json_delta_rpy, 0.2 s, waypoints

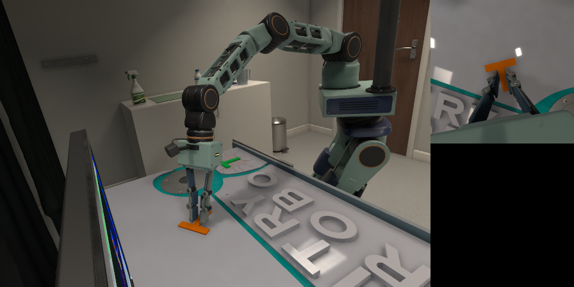R 415 637 24, 6 26 -96, 98 -21 0, 18. Camera 176 1119 398, 32 -88 -34, -95 -30 -12

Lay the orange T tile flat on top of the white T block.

{"arm": {"position": {"x": 0.0, "y": 0.0, "z": -1.5}, "grip": 0.07}}
